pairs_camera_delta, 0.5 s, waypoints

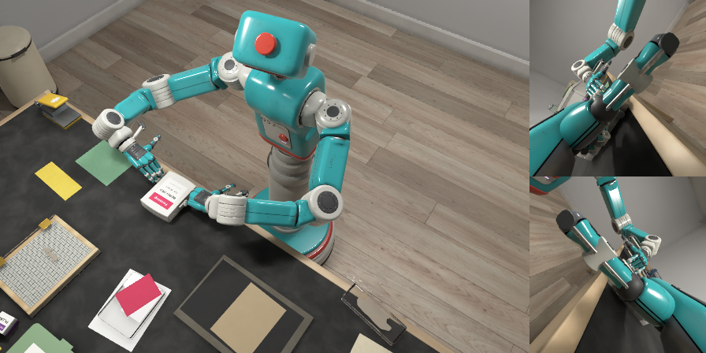R -277 -8 1078, 25 72 65, 75 28 -60, 52, tips 80 1 21, 14 64 83, 2 62 84, -8 66 82, -19 69 67. L -156 68 1024, -25 41 88, 73 67 -10, 30, tips 81 -1 21, 18 -55 83, 3 -27 42, -6 -25 39, -18 -53 73. Camera 872, 0 -59 -81

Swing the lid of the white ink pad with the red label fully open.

R: position x=+3 y=+2 z=+0 rotation rx=+0.3 ry=-0.5 rz=-0.2 grip=+8 thumb thumb_x=+1 thumb_y=-1 thumb_z=+0 index index_x=+1 index_y=+6 index_z=-2 middle middle_x=+0 middle_y=+9 middle_z=-1 ring ring_x=+0 ring_y=+4 ring_z=-1 little little_x=+1 little_y=+0 little_z=+0 | L: position x=-2 y=+0 z=+0 rotation rx=-1.3 ry=-0.7 rz=+0.3 grip=+8 thumb thumb_x=+0 thumb_y=+0 thumb_z=+0 index index_x=-10 index_y=-15 index_z=-3 middle middle_x=+0 middle_y=+0 middle_z=+0 ring ring_x=+0 ring_y=+0 ring_z=+1 little little_x=-4 little_y=-15 little_z=-5
